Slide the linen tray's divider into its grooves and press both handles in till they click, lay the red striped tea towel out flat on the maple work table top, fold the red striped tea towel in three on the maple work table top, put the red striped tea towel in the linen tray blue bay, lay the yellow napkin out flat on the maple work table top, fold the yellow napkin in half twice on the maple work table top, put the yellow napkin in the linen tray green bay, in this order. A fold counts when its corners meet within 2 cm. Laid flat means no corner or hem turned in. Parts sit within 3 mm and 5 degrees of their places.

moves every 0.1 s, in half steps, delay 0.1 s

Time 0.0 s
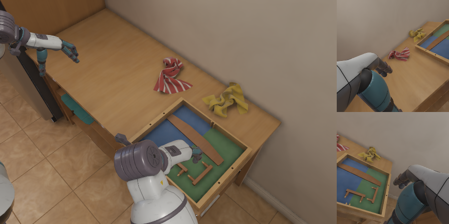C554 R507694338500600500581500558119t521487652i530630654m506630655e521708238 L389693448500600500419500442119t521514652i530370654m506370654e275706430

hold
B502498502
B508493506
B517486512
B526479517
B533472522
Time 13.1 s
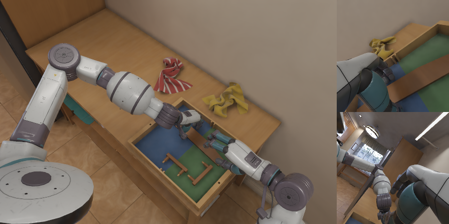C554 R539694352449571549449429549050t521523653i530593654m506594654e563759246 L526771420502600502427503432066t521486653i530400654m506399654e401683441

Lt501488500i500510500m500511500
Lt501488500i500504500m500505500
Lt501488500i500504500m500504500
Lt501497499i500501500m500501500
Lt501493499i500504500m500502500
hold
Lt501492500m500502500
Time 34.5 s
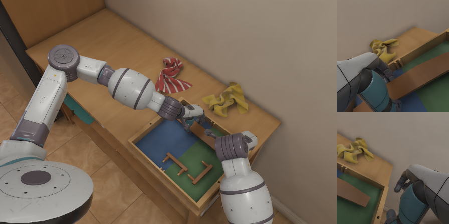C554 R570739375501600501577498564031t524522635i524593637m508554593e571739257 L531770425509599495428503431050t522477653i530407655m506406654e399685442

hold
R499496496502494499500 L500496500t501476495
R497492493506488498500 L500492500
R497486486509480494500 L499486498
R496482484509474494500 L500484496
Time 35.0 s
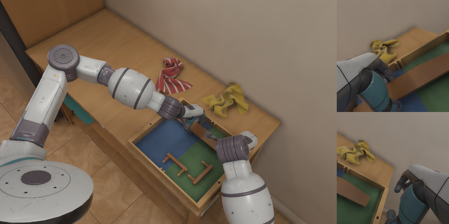C554 R570737374503600504571495570031t524522635i524593637m508554593e571739254 L531769425509599495428503431050t522477653i530407655m506406654e399684442

R497480482510470494500 L500484496
R497480482511470496500e500494442 L500484496
R497482482511470496500 L499480496
R497478482511470496500 L499474496
R497478482511470496500 L498468494
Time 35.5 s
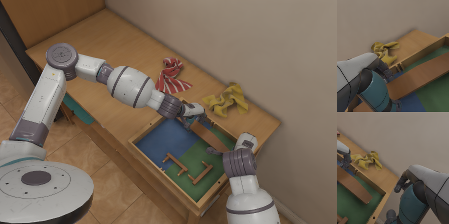C554 R569733370506599513553486584031t524522635i524593637m509554593e571738243 L531765425509599495428503431050t521477653i530407655m506406654e399682442

R497478482511470496500 L494466491e493488499
R499480481511470496500 L494462491
R499482481510470494500 L495462493
R499486486509476496500 L496466495
R498488490506482498500 L496476495
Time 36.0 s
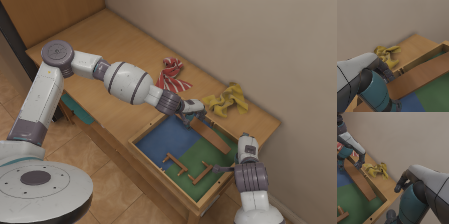C554 R569727366507597523529476593031t524522635i524593637m508554593e570737231 L530756423509599495428503431050t521477653i530407655m506406654e397678441

L497488497
R499498498502496499500 L500494500
hold
R502500499
hold
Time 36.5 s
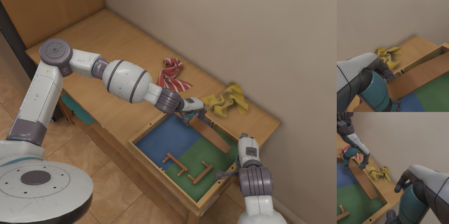C554 R568726365506596526523473594031t524522635i524593637m509554593e569737227 L529754422509599495428503431050t521477653i530407655m506406654e396676441

R500500500t500500501i500501502m500500501
Rt501494509i500509511m499502514
Rt500482517i502522517m498513538
Rt501471516i503530513m497548556
Rt498471508i505524505m498571546
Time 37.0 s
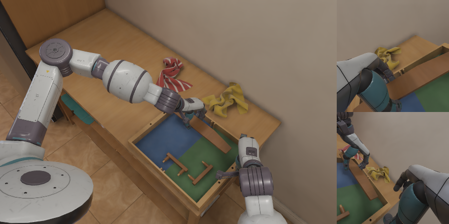C554 R568726365506596526523473594065t524506651i526616653m507567631e569737227 L529754422509599495428503431050t521477653i530407655m506406654e396676441

Rt499482501i504511501m499563523
Rt498493500m500530504
Rt498497499i501502500m500512499
hold
hold
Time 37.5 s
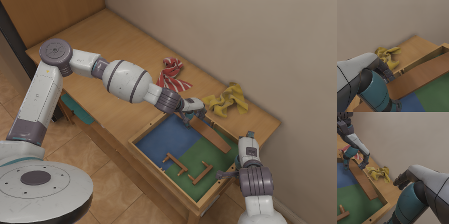C554 R568726365506596526523473594119t522488652i529629654m505628654e569737227 L529754422509599495428503431050t521477653i530407655m506406654e396676441

Rt500499500
Rt500507502i500499501m500498501
R499496498500498500500t500511501i500495501m500494500 L499494498500502500500
R499492498501494502500t500514501i500492501m500491500 L499486498502508499500
R498486494503490501500t500512500i500491501m500489500 L497472497506514500500
R497480493506486500500t500511500i500490500m500489500 L493462494509520501500
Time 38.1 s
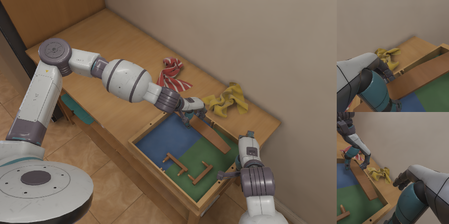C554 R568725365505596526520473594104t522499653i529623655m505623654e569737227 L529752422509599495425504434050t521477653i530407655m506406654e396676441

R496472491508482499500t500511500i500490500m500489500 L492454490509524501500e478484498
R494470491507482501500t500511500i500490500m500489500 L492452490509528501500
R493470492507482501500t500512500i500490500m500489500 L493458492508528499500
R493470492507480501500t500512500i500489500m500489500 L493462492507526497500
R494470490507480501500t500510500i500490500m500488500 L494472491503526492500
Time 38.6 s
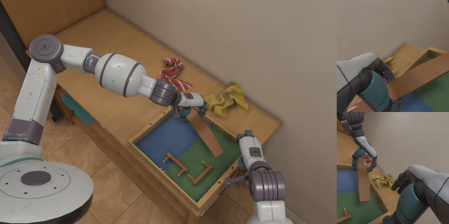C554 R567718363500594533504467594067t522517653i529605655m505604654e569736224 L527740420509600503412509454050t521477653i530407655m506406654e389671440

R494470490507482501500t500508500i500490500m500488500 L494480491502526488500
R493470492508482499500t500501500i500489500m500494500 L493488494499524486500
R493472492508480499500t500501500i500495500m500496500 L493490494496524484500
R493472492507480501500t500497500i500499500m501500500 L494492496496524484500e458532508
R493474492507482501500t500502500i500499500m500498500e501498504 L495492493496526484500
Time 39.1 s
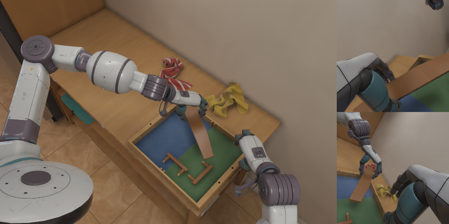C554 R565711361495592539490461592050t522523653i529593655m506593654e569736224 L526737418519598500406518472050t521477653i530407655m506406654e381673441

R488478498507482501500t500499500i500498500m500499500 L495494493496526484500
R484482502508482503500i500498500m499500500 L494490496495526483500
R473492509509482505500t500504500i500496500m500499500 L493494494495524483500
R469496515509482505500t500501500i501499500 L494492496496524484500
R466496518509482505500t500502500i501498500 L496492495496524484500
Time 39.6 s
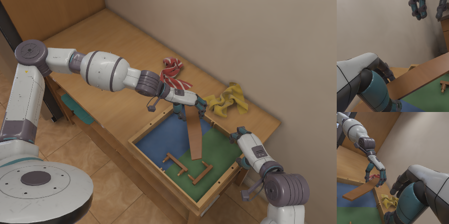C554 R559706362486589544476454585046t522525653i529590655m506592654e569739228 L525735416533594491406532494050t521477653i530407655m506406654e371680442

R466496518509482505500i500501500m500499500 L496492495496526484500
R466496518509482505500 L496492495496526484500
R466496518509482505500 L496492495496524484500
R468496517509482505500 L494494496496524484500
R468496517509482505500 L494494496496524484500
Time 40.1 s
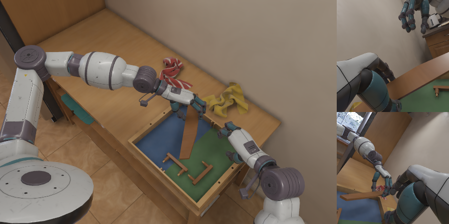C554 R551705366476585547466447578046t522525653i530591655m506591654e568744234 L525732415541589482411543511050t521477653i530407655m506406654e368687443

R468496517509482505500 L495494493496526484500
R466496518509482505500 L498494494496526484500
R468496517509484505500 L498494494497526482500e505566502
R467496515509484507500e494520533 L498492494497526482500e507550501
R467496515509482507500 L498490494496526484500e511540500
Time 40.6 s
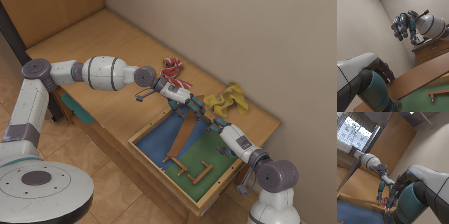C554 R542704371466580549458440568046t522525653i530591655m506591654e567750243 L524730413548583471422556529050t521477653i530407655m506406654e366705445

R467492515509482505500 L498490494496526484500
R468496517509482505500 L498494494496524484500e519540499
R469496519509482505500 L498496494496524484500e519532499
R468498517509482505500 L500492494499524486500
R472498516507484506500 L500496494497524486500
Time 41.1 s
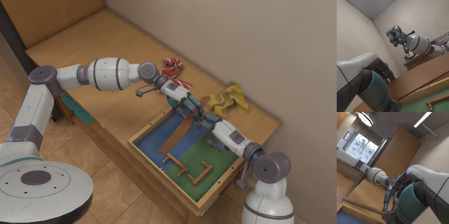C554 R533702375453574549450432554046t522525653i530591655m506591654e565756255 L523728411551574457440567544050t521477653i530407655m506406654e371716444

R477498513506488504500 L499494498497518488500
R483498511503492503500 L499498498497512493500
R489498504503496501500
L499498498500504500500
hold
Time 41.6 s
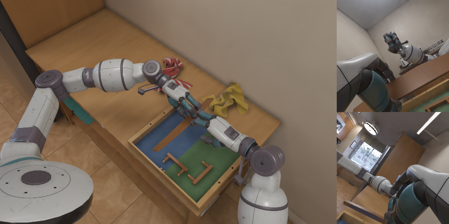C554 R529701377449571548449430549046t522525653i530591655m506591654e563758260 L523727410551570451449571548050t521477653i530407655m506406654e374721444

hold
hold
R495512509t500503500i500496500m500497500 L500500500
R490526517t500505500m500495500
R481540529503498501500t500501500i500498500m501500500
R478546537t500505499i500496499m500499500
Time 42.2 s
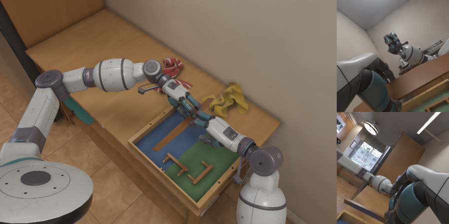C554 R528705379449571548449430549039t522528653i529587655m506588654e562761261 L523727410551571451449571549050t521477653i530407655m506406654e375721444

R471554542504498500500t500502500i500499500m500499500
R471556542504500500500i500497500m500498500e480534514
R474548536t500504499i500496499m500498499 L500500500
R480540530t499500500i501500500m500501500
R482532525i500502500m500499500
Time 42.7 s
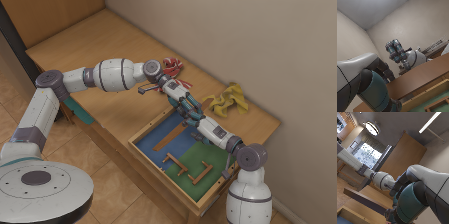C554 R522716388448569550449428546035t522531653i529584655m506587654e558768265 L523727410551571451449571549050t521477653i530407655m506406654e375721444

R480526521
R480522519
R481524518t500499500
R484520515
R489514511
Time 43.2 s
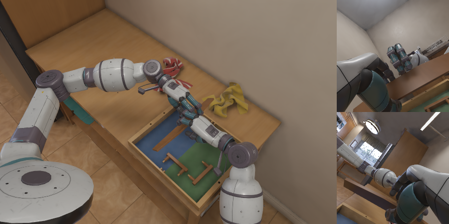C554 R517723394448569550449428546035t521530653i529586655m506586654e555771268 L523727410551571451449571549050t521477653i530407655m506406654e375721444

hold
R498502501
R500500500
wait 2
Rt500503500i500497500m500497500
Rt500505500i500495500m500496500
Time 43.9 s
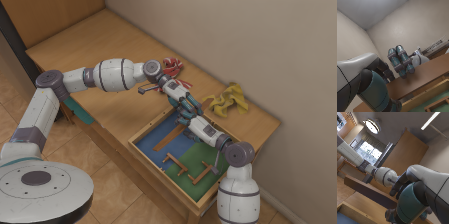C554 R516725395448569550449428546036t521530653i529586655m506586654e554773269 L523727410551571451449571549050t521477653i530407655m506406654e375721444

Rm500496500
Rt500504500i500495500m500496500
Rt500503500i500495500m500496500
Rt500503500i500495500m500496500
Rt500504500i500495500m500496500
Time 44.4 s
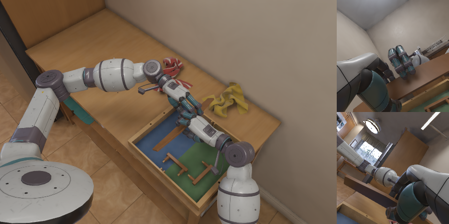C554 R515725395448569550449428546024t521535653i529579655m506580654e554773269 L523727410551571451449571549050t521477653i530407655m506406654e375721444

Rt500504500i500495500m500496500
Rt500504500i500495500m500496500
Rt500504500i500495500m500496500
Rt500504500i500495500m500496500
Rt500504500i500494500m500496500
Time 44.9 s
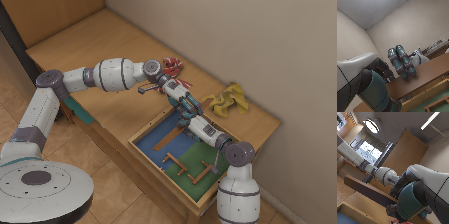C554 R515725395448569550449428546012t522541653i529572655m506574654e554773269 L523727410551571451449571549050t521477653i530407655m506406654e375721444

Rt500504500i500494500m500496500
Rt500499500i500499499m500496500
Rm500496500
Rm500495500
Rt501513497i500491498m500498499
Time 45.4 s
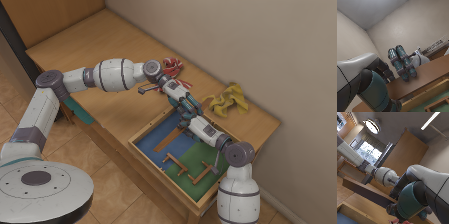C554 R516725395448569550449428546007t521541654i529568655m506569654e554773269 L523727410551571451449571549050t521477653i530407655m506406654e375721444

Rt502525492i500484495m500495497
Rt503533487i499479492m500493495
Ri499479491m501492495 Lt501482497i500512498m501507499
Rm501491496 Lt501494499i500504499m500502499
Rt505530488i502478491m501491496 Lt501500500i500499500m500499500
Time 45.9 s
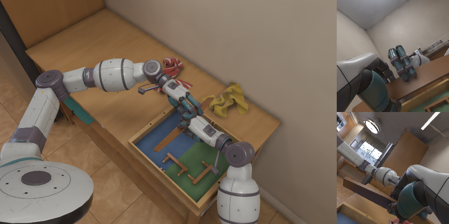C554 R515725395448569550449428546002t520544653i528566655m506568654e554773269 L524727410551571451449571549050t520477653i530407655m506406654e375721444

Lt501500500
R500500500 Lt501500500i500499500m500499500
Lt501500500i500499500m500499500
Lt500502500i500497500m500497500
Lt500507500i500493500m500493500
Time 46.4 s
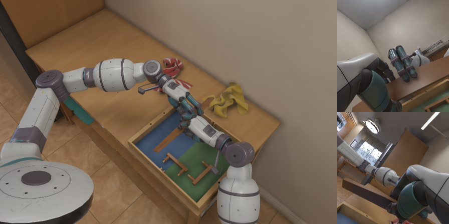C554 R515725395448569550449428546002t521544653i529566655m506567654e554773269 L523727410551571451449571549055t521480653i530405655m506404654e375721444

Lt500510500i500491500m500490500
Lt501511500i500490500m500489500
Li500493500m500493500
Lm500497500
hold
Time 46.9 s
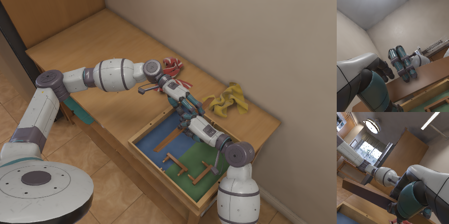C554 R515725395448569550449428546002t521544653i529566655m506567654e554773269 L523727410551571451449571549078t521491653i530393655m506392654e375721444

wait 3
L493492505
L486482512
L477468522
L473460528
L470456532
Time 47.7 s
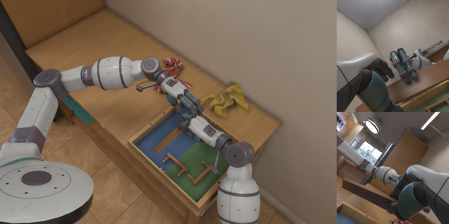C554 R516725395448569550449428546002t521544653i529566655m506567654e554773269 L521724412551571451449571549080t522492653i530392655m506391654e373720444

L470456532
L474464526
L481474518
L491488510
Ri500478490m500492496
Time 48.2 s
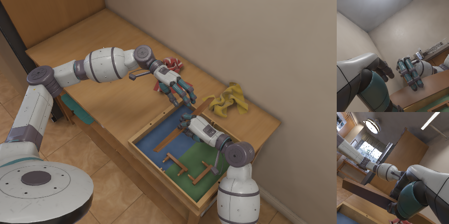C554 R515725395448569550449428546002t521544653i529566655m506567654e554773269 L514714419551571451449571549080t522492653i530392655m506391654e368715444

L500500500
hold
hold
R508500493497500497500 L497500497501494502500t500496500i500503500m500504500
R519500482493500492500 L493500494502490506500t500492500i500506500m500507500
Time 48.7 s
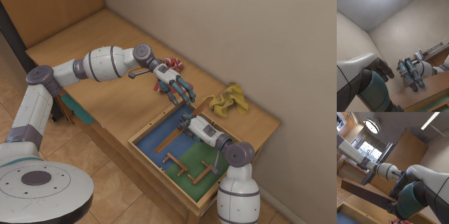C554 R515725395448569550449428546002t521544653i530565655m506568654e554773269 L514713420551571451449571549080t522492653i530392655m506391654e368715444

R536498466488500486500 L489500489504482509500t500489500i500509500m500510500
R546498454481500480500 L487500484505474513500t500489500i500511500m500511500
R556498445478500477500e544432459 L484502481506470515500t500499500i500501500m500501500
R558498445475500476500 L481502480504468516500t500492499i500505499m500503499
R561498443474502474500 L482502481504468516500t500501500i500502500m500502500
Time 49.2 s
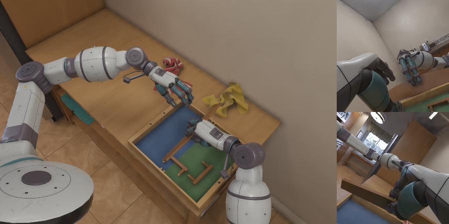C554 R525726387457581541440441554002t521544653i530565655m506568654e561763262 L512714417552577462435564541057t522481653i530403655m506403654e358708443

R561498443474502474500 L484500481506466515500t500497500i500505500m500505500
R561498443474500474500 L484500481506466515500t500498500i500502500m500501500
R562498445472500474500 L483500479507468517500t500487498i500507499m500503499e465424484
R553498451475500476500e522442480 L484500481507468517500t500499500i500501500m500501500e476428484
R543500461479500480500 L486500482507468517500t500496500i500504500m500503500
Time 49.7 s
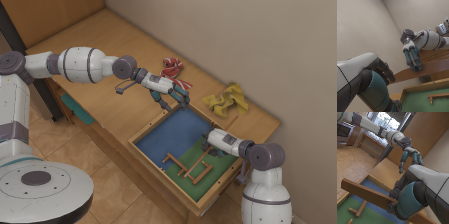C554 R541726371477595522431468565002t521544653i530565655m506568654e569747254 L507715413549585479418553522049t522476653i530407654m506405654e348691440

R527498476485500484500t505530488i498477489m501492496 L486498482506468515500t500505501i500497501m500500501
R513502488489500489500 L484502481505466517500i500498500
R503500497495500493500 L484502483505466517500
R500498500496500495500 L486502482507466517500t500502500
L490506480505468517500
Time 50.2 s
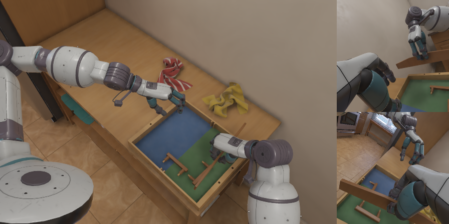C554 R548727365488599510428484568002t522544653i531565655m506568654e571740253 L503716409540592495408540499049t522476653i530407654m506407655e345674436

R498498501497500497500 L494512479505468517500t500498500i500501500m500502500
R498500501497500497500 L500524472500466517500t500499500i500501500m500501500
R498498501496500495500 L506536467498466516500t500494500i500503500m500502500
L510548461495466515500t500499500i500501500
R500498500499500496500 L511554459495466515500
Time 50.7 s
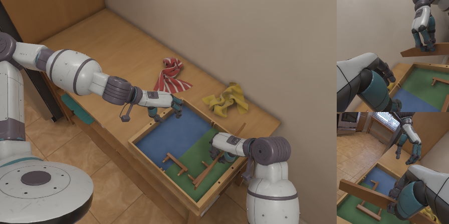C554 R547727365491599507428489568002t522544653i531565655m506568654e572738254 L501720404527596506408528473046t522475653i530408654m506408655e355665436

R500500500497500497500 L513556456493466516500t500493499i500505499m500504499
R500498500496500495500 L514554455493468516500t500499500i500501500m500502500
L515556457493468516500t500498500i500501500
R500500500499500496500 L515558457493468516500t500503501
R500500500497500497500 L516560459493468514500e611492492
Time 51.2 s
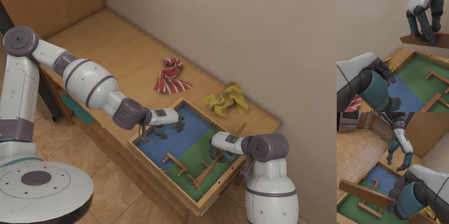C554 R547726365494600505428493569002t522544653i531565655m506568654e572737256 L504734393513599506417514447040t522471653i530411654m506411654e378658436

R498500501496500495500 L513560462494470513500t500502500e605506492
L510562470496476510500e586540504
R496500501497500497500 L507564480497482508500e566556510
R499498503497500497500 L503564490498490505500e543564515
R499498503497500497500 L501560497e525574520
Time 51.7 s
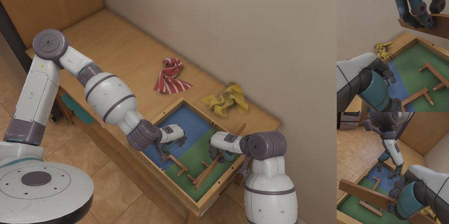C554 R547727365497600502428497569002t522544653i531565655m506568654e572736257 L506749385502600502431503428042t521473653i530411654m506411655e400663436

R500500500499500496500 L500550500
L500534500e506538510
L499516498
L499506498
Rt506530488i497477488
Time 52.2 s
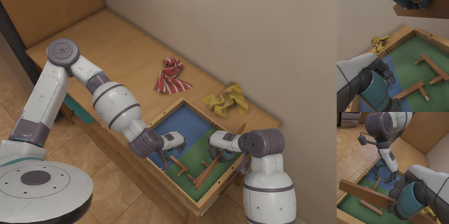C554 R547727365499600500427499569002t522544653i531565655m506568654e572735258 L506760385501600502432502427042t521473653i530411654m506411655e404675439

hold
hold
L498506501t500497500i500502500m500503500
L498514501i500501500m500501500
L498524501t501490498i500505499m500503499
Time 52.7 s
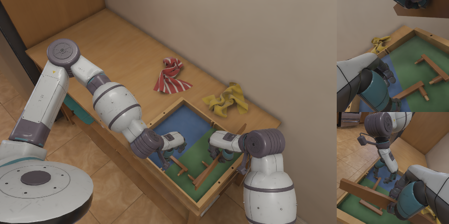C554 R548727365499600500427499569002t522544653i531565655m506568654e572734258 L506760385501600502432503427042t521473653i530411654m506411655e404675439

L501532502t500499500i500501500m500501500
L501536502499500498500t500497500i500501500m500502500
L501534502t500493499i500504500m500503500
L498528501t499502500i500500501m500500501
L498520501m500499500
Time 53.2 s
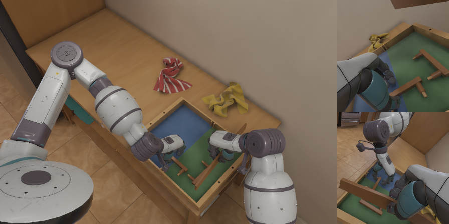C554 R548727365499600500427499569002t522544653i531565655m506568654e572734258 L506768385502600502432503427032t522467653i530414654m506415654e406679440

hold
Lt500503501
hold
hold
Lt500497500i500505500m500503500
Lt500494500i500506500m500505500
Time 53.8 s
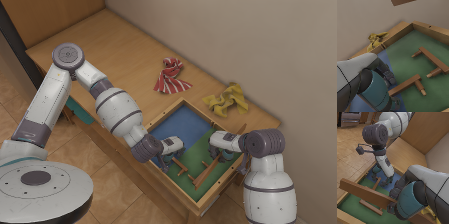C554 R548727365499600500427499569002t522544653i531565655m506568654e572734258 L506770385502600502432503427036t521470653i530414655m506414654e406681440

Li500506500
Lt500495500i500507500m500505500
Lt500496500i500506500m500505500
Lt500496500i500507500m500505500
Lt500496500i500507500m500505500
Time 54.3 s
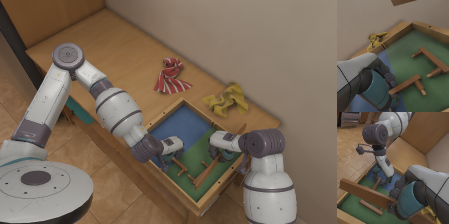C554 R548727365499600500427499569002t522544653i531565655m506568654e572734258 L506770385502600502432503427020t521463653i530424655m506421654e406681440

Lt500495500i500507500m500505500
Lt500500499i500502499m500505500
L500502500m500505500
Lm500505500
Lt501493499i500506499m500500499
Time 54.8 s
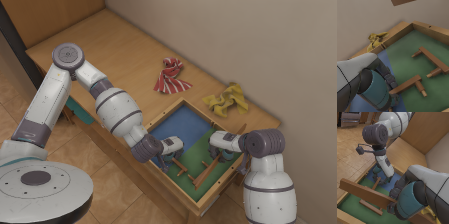C554 R548727365499600500427499569002t522544653i531565655m506568654e572734258 L506771385502600502432503427014t521463653i530428655m506429655e406681440

Lt501483496i500512497m500502498
Lt502475493i500516495m501504497
Rt507529489i498476488 Lt502475492i499517493m501506497
L500500500m501507496
L500496500
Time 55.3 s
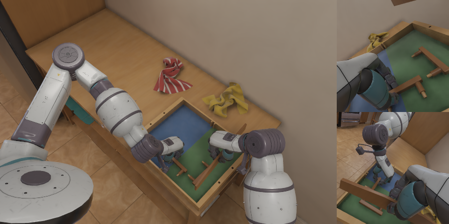C554 R548727365499600500427499569002t522544653i530565655m506568654e572734258 L506771385502600502432503427010t521460653i530430655m506428654e406681440

L500492500m500507497
L498484501t504477492i500516494e494498500
L498478501
L499472503
L500468504
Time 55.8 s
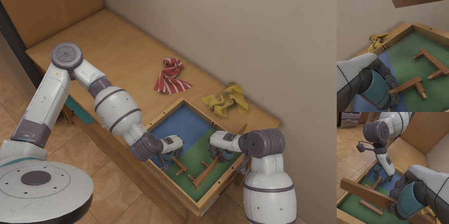C554 R548727365499600500427499569002t522544653i530565655m506568654e572735258 L506766385502600502432503427010t521459653i530430655m506428654e405679440

L498458505
L497454508
L497458508
L498470505
L499484503e492496501
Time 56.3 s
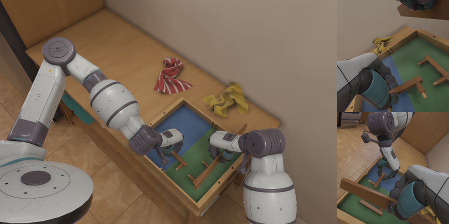C554 R547727365499600500427499569002t522544653i530565655m506568654e572735258 L505757387502600502432503427010t521459653i531430655m506428654e401673439

hold
hold
hold
hold
L496492506502504499500
L490484513501510497500
